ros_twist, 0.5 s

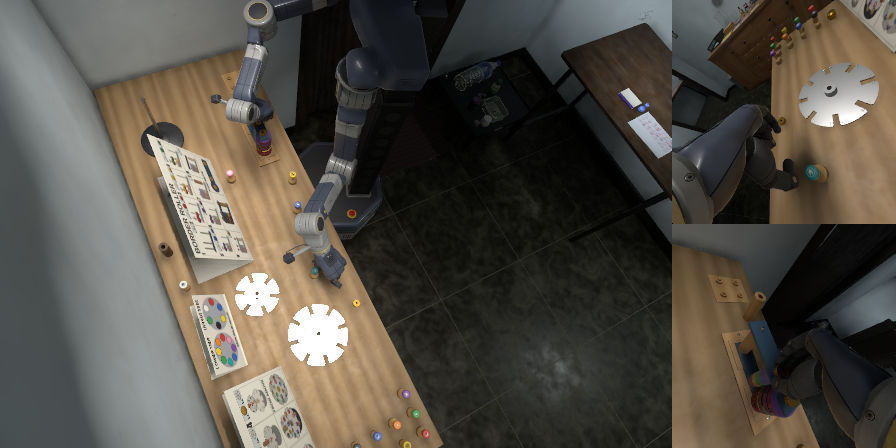R 369 101 137, 0 0 -100, -46 -89 0, 20, tips 15 30 124, 24 63 126, 6 67 126, -10 40 66, -21 39 59. L 153 651 111, 0 0 -100, 64 -77 0, 28, tips 16 -17 107, 16 -77 108, 6 -43 74, -10 -40 66, -21 -39 59. Base. Camera 304 948 1393, -14 -34 -93, -99 6 13

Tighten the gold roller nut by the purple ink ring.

right_twist: {linear: {x: 0.000, y: -0.002, z: -0.001}, angular: {x: -0.01, y: 0.00, z: -0.67}}
right_gripper: {position: 0.001}
right_thumb: {thumb_x: 0.003, thumb_y: 0.023, thumb_z: -0.009}
right_index: {index_x: -0.003, index_y: -0.011, index_z: -0.004}
right_middle: {middle_x: 0.000, middle_y: -0.015, middle_z: -0.006}
right_ring: {ring_x: 0.000, ring_y: 0.000, ring_z: -0.005}
right_little: {little_x: 0.000, little_y: 0.000, little_z: -0.004}
left_twist: {linear: {x: 0.000, y: 0.000, z: 0.000}, angular: {x: 0.00, y: 0.00, z: 0.00}}
left_gripper: {position: 0.028}
left_thumb: {thumb_x: 0.000, thumb_y: 0.000, thumb_z: 0.000}
left_index: {index_x: 0.000, index_y: 0.000, index_z: 0.000}
left_middle: {middle_x: 0.000, middle_y: 0.000, middle_z: 0.000}
left_ring: {ring_x: 0.000, ring_y: 0.000, ring_z: 0.000}
left_little: {little_x: 0.000, little_y: 0.000, little_z: 0.000}
cmd_vel: {linear: {x: 0.000, y: 0.000}, angular: {z: 0.000}}
